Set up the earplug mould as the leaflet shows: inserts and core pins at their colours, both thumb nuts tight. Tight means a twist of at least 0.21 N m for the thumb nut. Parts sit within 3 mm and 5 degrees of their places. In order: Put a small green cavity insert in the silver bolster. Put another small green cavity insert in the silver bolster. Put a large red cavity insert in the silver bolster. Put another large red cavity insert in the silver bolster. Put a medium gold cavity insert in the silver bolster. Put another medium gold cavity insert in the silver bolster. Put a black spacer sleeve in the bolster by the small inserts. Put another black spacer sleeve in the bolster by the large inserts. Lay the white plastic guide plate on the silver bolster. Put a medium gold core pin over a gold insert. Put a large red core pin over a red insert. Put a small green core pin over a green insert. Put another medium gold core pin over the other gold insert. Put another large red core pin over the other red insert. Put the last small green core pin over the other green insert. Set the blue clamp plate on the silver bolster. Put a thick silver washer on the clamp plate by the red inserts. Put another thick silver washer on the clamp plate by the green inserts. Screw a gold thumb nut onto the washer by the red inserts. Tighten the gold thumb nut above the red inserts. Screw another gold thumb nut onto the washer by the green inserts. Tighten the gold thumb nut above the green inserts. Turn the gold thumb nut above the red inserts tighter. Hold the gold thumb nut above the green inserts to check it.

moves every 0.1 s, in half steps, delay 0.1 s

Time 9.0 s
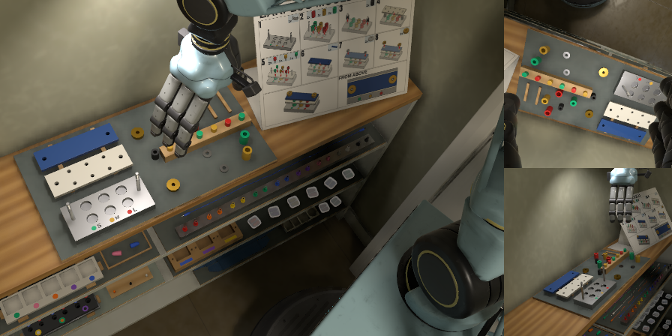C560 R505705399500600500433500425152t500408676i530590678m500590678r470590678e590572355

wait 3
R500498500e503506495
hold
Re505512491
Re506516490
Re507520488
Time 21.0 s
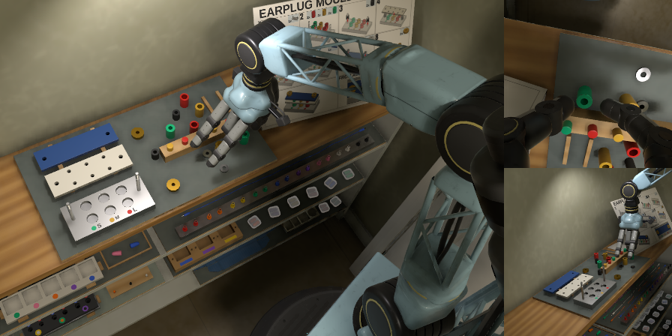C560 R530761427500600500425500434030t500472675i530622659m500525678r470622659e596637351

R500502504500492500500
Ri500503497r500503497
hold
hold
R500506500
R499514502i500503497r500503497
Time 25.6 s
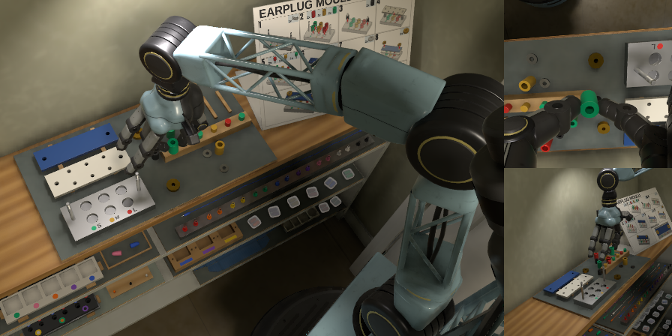C560 R486742401500600500408500462016t500481676i530602674m500520678r470600675e583639350

R435500460501518503500
R434498462501518503500
R436500463498520503500
R434502462498520503500r500498500
R433502461501518503500
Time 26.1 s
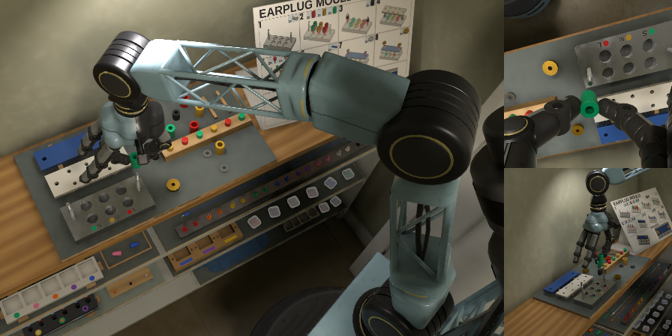C560 R468742390498600500402498479016t500481676i530602674m500520678r470600675e573643353

R435502460501516503500r500498501
R439516462501510503500r500497501
R442528464
R445534466
R454536472
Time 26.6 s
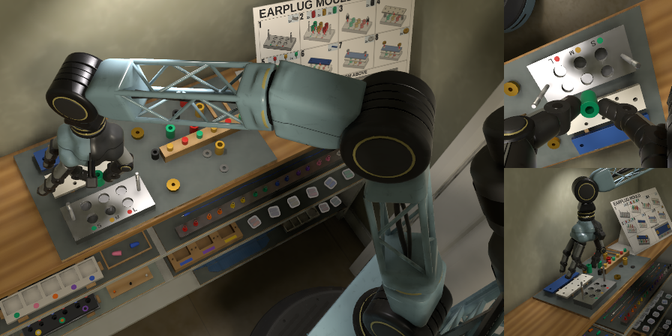C560 R451746380497600501401497489016t500481676i530602674m500520678r470595676e561648354

R473540483
R491542495
R501542498
R501540498
R501534498
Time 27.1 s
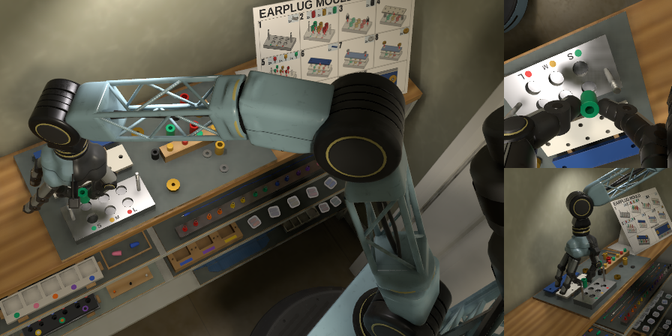C560 R446757377497600501401497489016t500481676i530602674m500520678r470595676e555651356

R502522501
R500510500
hold
R500500500
hold
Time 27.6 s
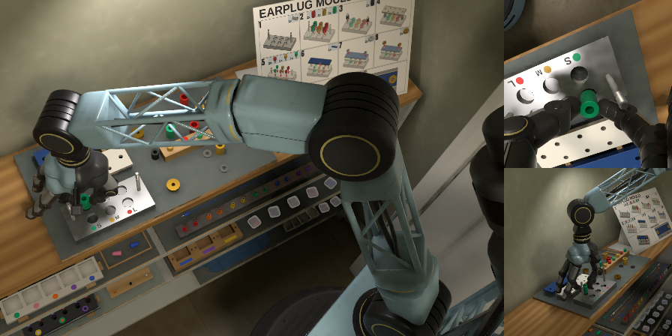C560 R446762377497600501401497488016t500481676i530602674m500520678r470595676e555651356

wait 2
R500502500
R497504501
R497506501
R500506500
R503506499
R502506501
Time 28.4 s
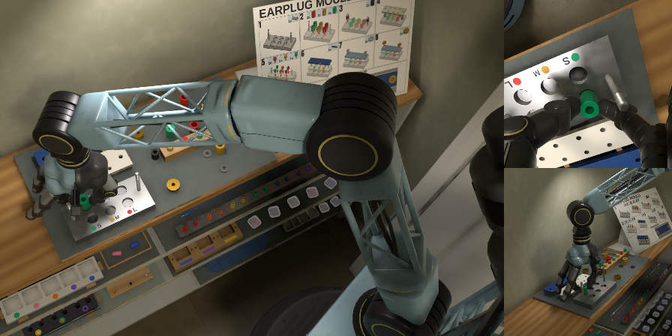C560 R446763377497600501401497488016t500481676i530602674m500520678r470595676e554652357

R500506500
R500506500
R500506500
R500506500
hold
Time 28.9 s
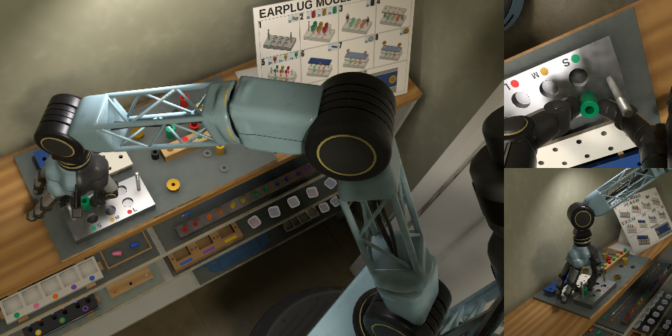C560 R446765377497600501401497488016t500481676i530602674m500520678r470595676e554652357

R500500500
hold
hold
Rt500504498i500503498m500492497
R500502500t500501500i500501500m500499500
Rt500499500m500501500
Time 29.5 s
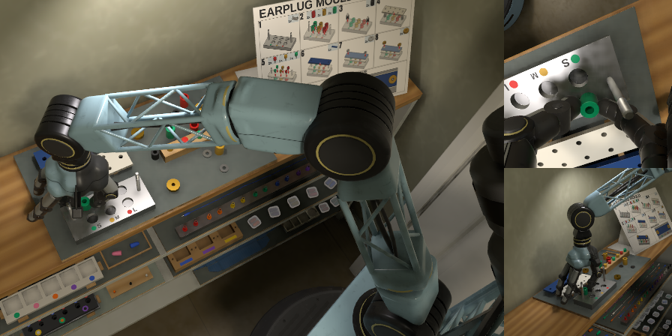C560 R446765377497600501401497488017t500480676i530601675m500520678r470595676e553652357

hold
Rt500499500m500501500
Rt500498500r500502499
Rt500492500i500505497m500505500r500507497
Rt500490500i500513491m500506500r500516492
Rt500490500i500515489m500504500r500517490
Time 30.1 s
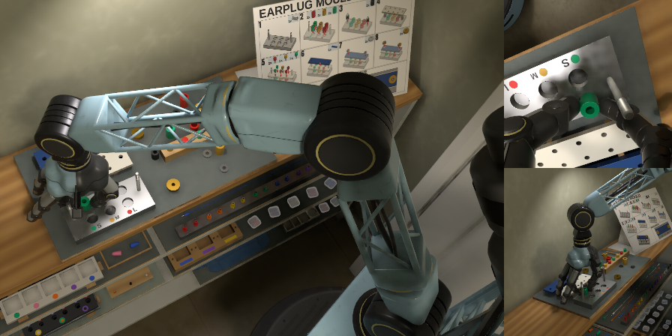C560 R446765377497600501401497488024t500477675i530604673m500524678r470599674e553652357

R500498500i500510493m500500499r500516490
R500490500t500493501i500511491m500499500r500514490
R500478500t500497500i500508493r500511491
R500466500t500501500i500506495r500507494
R502458504498498499500t500503500r500504496
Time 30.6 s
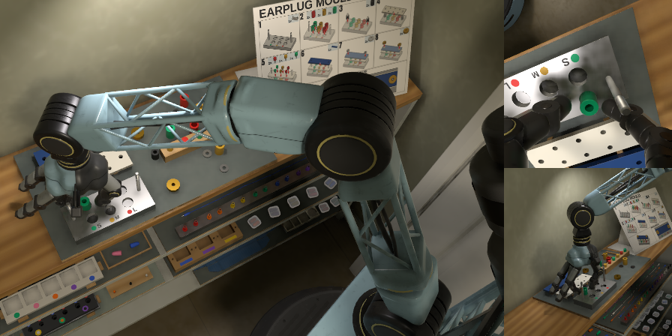C560 R446762377497600501401497488035t500468676i530619662m500527678r470621660e555651356

R512452519499492497500
R520448536500488496500i500504496
R530458547499484494500i500502498r500501499
R533474553498480496500i500502498
R540492557499478497500i500504497
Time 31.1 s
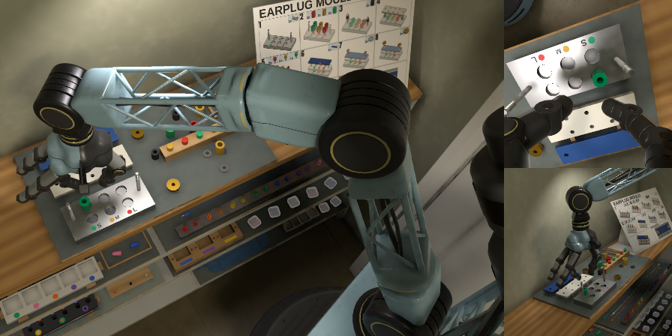C560 R451750385499600500402499478032t500471676i530622659m500526678r470624657e560649358

R546500559501476498500
R546504559500476500500i500502498
R546504559500476500500
R546506559501476498500
R546504559501476498500
